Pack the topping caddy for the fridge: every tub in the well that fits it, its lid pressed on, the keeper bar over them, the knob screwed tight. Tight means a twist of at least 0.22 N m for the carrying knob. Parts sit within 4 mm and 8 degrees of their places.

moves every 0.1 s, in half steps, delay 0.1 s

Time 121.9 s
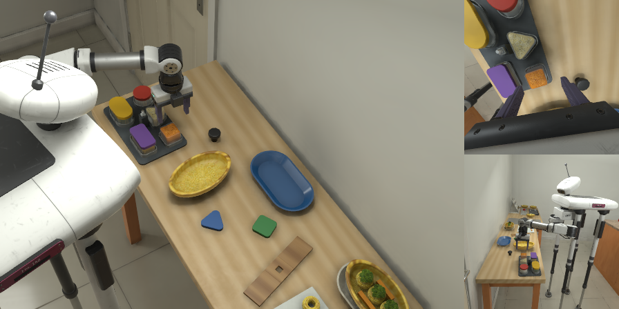C552 R469828537500600500589500545076e378772520

R555496418498506501500
R554496417497508499500
R555498418499508498500
R552500420500506500505
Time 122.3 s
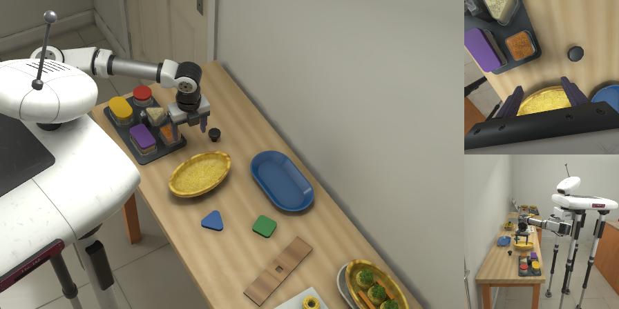C552 R481827519500600500591500541075e389768526

R544502419500506500500
R538504416499508498497
R532506412499508498500
R528504405498508501500
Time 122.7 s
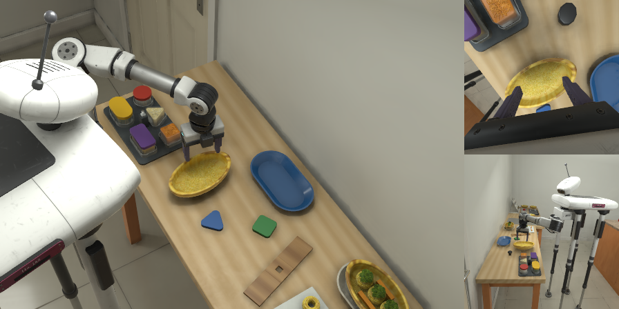C552 R490828501500600501593500536080e404764531

R524502401498508501507e584482516
R520502402500508500500e591508521
R516506402499508498500
R514514403497508499500e595502501
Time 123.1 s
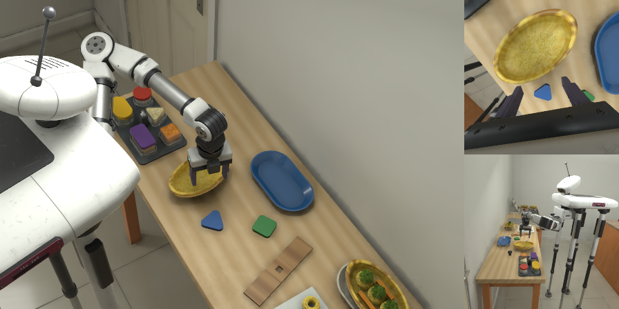C552 R496828479500600501595500530077e422762534

R511524411500506500500
R511552436500504500500
R509574464
R502576486497502499500
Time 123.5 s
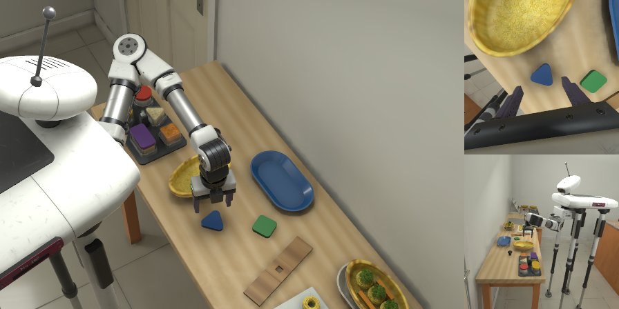C552 R498837463500600501596500526077e443762534

R499566498
R497546504
R496528502
R496514502
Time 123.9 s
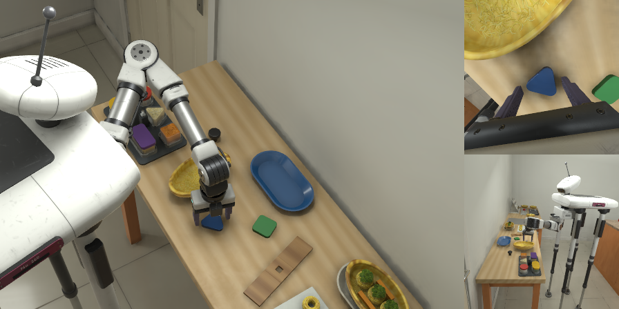C552 R498850462500600500597500526077e448768534

hold
hold
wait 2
R500504500
R499506498500498500500
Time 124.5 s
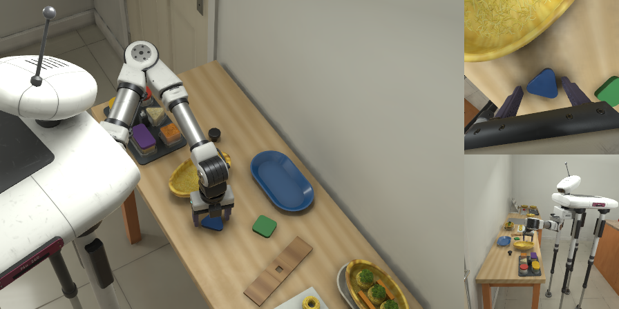C552 R498851462500600500597500526077e448769535

hold
R498502501
R498504501
R500504500
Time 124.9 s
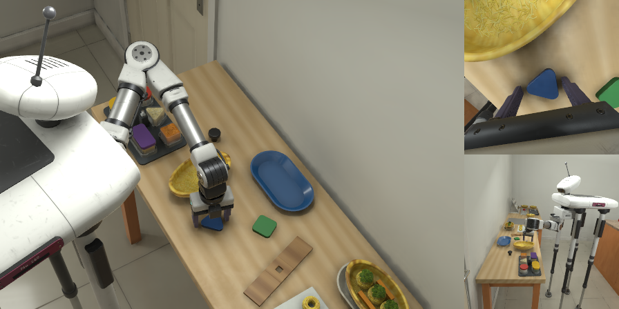C552 R497852462500600500596500527077e449769535

R502504499
hold
R502502499
R502502499
